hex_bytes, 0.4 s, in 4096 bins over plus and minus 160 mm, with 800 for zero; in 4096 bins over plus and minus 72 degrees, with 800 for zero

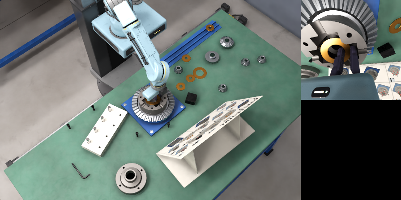R -15 1370 803, 0 100 1, 75 0 66, 16. Base. Camera 1453, -3 87 49, 100 4 0

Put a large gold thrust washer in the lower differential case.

80381282E800800800DB3800800800
